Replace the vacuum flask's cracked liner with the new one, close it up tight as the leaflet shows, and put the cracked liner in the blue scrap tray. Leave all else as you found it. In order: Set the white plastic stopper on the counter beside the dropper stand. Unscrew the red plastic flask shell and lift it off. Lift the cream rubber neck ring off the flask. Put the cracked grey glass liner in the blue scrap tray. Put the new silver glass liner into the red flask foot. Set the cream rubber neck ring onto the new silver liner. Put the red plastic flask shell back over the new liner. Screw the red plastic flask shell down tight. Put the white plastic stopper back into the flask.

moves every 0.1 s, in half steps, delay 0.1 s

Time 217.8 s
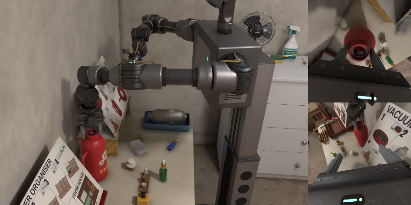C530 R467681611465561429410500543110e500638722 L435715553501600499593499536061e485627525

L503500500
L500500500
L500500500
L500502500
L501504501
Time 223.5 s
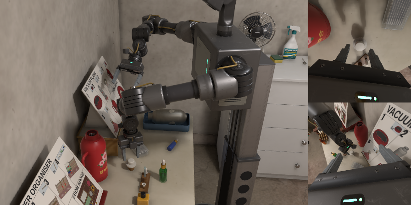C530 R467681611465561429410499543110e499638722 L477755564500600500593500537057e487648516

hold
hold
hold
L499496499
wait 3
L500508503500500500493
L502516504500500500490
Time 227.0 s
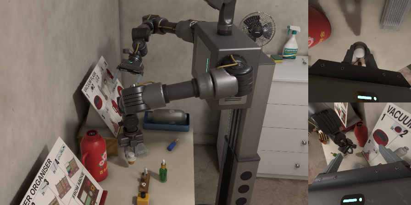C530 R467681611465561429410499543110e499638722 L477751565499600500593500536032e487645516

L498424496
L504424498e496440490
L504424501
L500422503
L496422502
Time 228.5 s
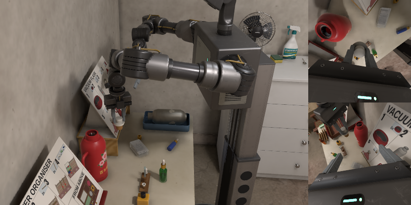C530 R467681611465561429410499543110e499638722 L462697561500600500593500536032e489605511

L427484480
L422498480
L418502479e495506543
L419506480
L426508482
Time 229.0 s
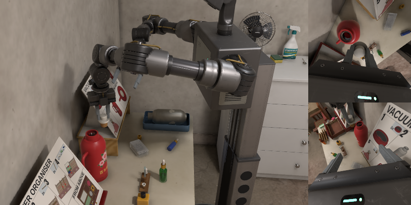C530 R467681611465561429410499543110e499638722 L445694556501600500593499536032e488606519

L447522488
L466532492
L484538496
L493528499
L500518500
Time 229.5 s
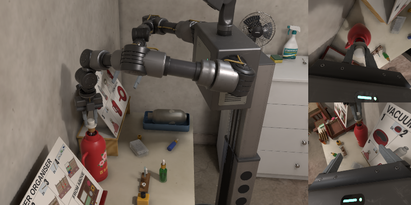C530 R467681611465561429410499543110e499638722 L435700554500600500593500536032e486613525

L501506499
hold
hold
hold
L501500501
L503504503
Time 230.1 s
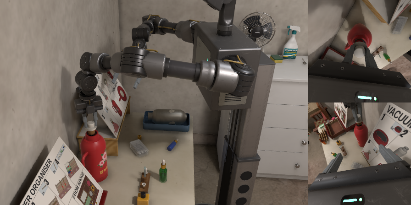C530 R467681611465561429410499543110e499638722 L435701554500600500593500536032e486613524

L504506501
L504508498
L503510497
L501512499
L500512500
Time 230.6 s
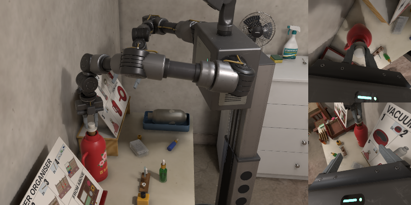C530 R467681611465561429410499543110e499638722 L435703554500600500593500536032e486614524

L500510500
L500508500
L500508500
L499510499
L500510500
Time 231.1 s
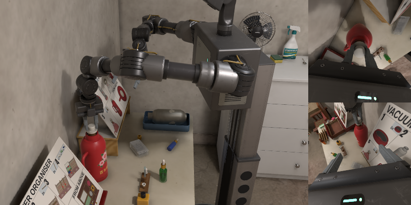C530 R467681611465561429410499543110e499638722 L435706554500600500593500536032e486616524

L500510500
L501510499
L501508499
L501506499
L501504501
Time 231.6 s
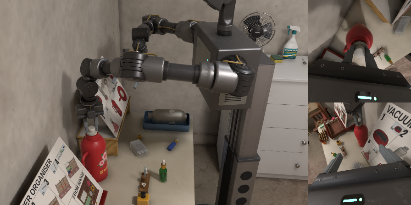C530 R467681611465561429410499543110e499638722 L435708554500600500593500536032e486617524

L500504500
L499506501
L500506500
L500506500
L500504500
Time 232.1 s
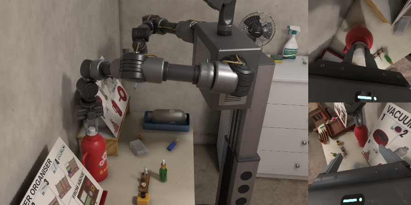C530 R467681611465561429410499543110e499638722 L435709554500600500593500536032e486619525

L500504500
L501504499
L501506499
L501508499
L500500500500500500500
hold
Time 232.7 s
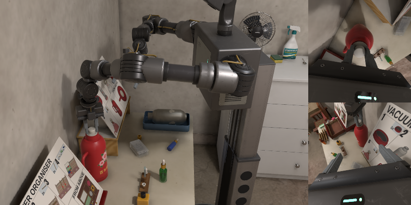C530 R467681611465561429410499543110e499638722 L435710554500600500593500536032e486619524

hold
hold
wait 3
L500504497499500499500
L501508499
L501512499
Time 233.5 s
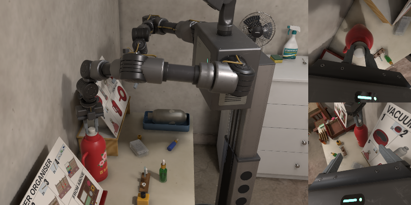C530 R467681611465561429410499543110e499638722 L435710554500600500593500536032e486619525

hold
L500514497
hold
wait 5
L499504499
L500504500500500500528
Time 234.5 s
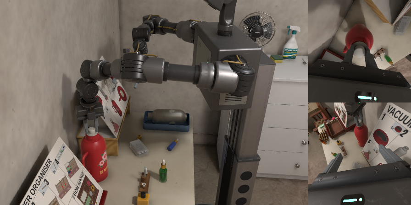C530 R467681611465561429410499543110e499638722 L435710554500600500593500536032e486619525

L500506500
hold
hold
hold
hold
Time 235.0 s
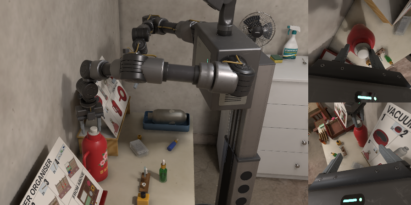C530 R467681611465561429410499543110e499638722 L435710554500600500593500536059e486619525

hold
L500494500500500500504
L501482501500500500510
L500464500
L500450497500500500509
L501434496
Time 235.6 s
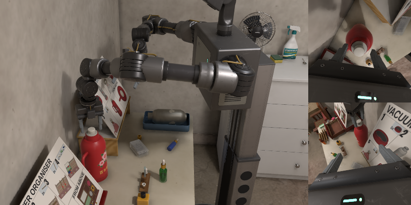C530 R467681611465561429410500543110e499638722 L435706554500600500593500536076e486615524

L504424493500498500505
L516430477
L532444461500500500504
L544462445
L550470440500500500503e522460410
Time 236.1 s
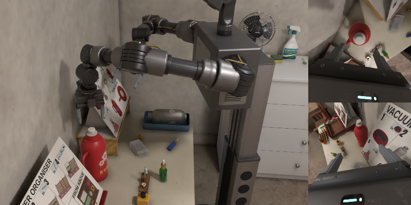C530 R467681611465561429410500543110e499638722 L439690550500600500593500537087e489604514

L554476435e528456413
L555476437500500500503e532454417
L555478437
L554478438501500499504
L552476434
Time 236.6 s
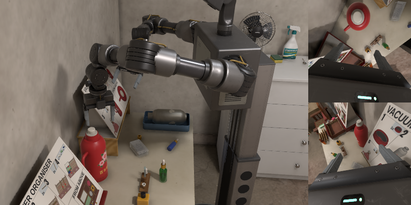C530 R467681611466561429410499543110e499638722 L450685536499600500593501537093e494597497

L552476434501500499503
L551476435e544476434
L551476438499500499503
L551476441
L552478439499500499504
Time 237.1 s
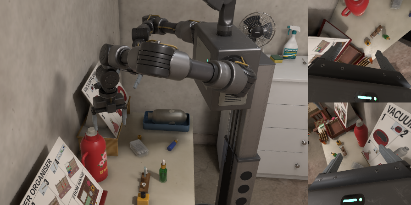C530 R467681611466561429410499543110e499638722 L463679520499600500593501537103e506591477

L551478438
L547476437e553478445
L543478444
L539482454501500499503
L530486465
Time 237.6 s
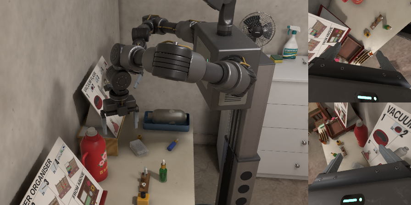C530 R467680611465561429410499543110e499638722 L473674507500600500593501537107e516588466

L522490474
L511494486
hold
hold
hold
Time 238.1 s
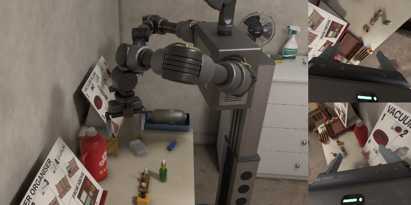C530 R467681611465561429410499543110e499638722 L478672501500600500593500536110e522587461

L500500500
hold
hold
hold
hold
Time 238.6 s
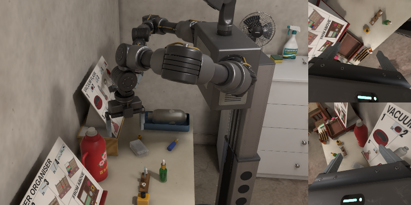C530 R467681611465561429410499543110e499638722 L478672501500600500593500536110e521587461

hold
hold
hold
hold
hold
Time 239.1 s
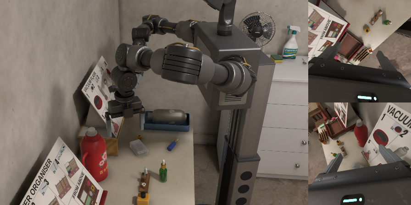C530 R467681611465561429410499543110e499638722 L478672501500600500593500537110e521587461

done
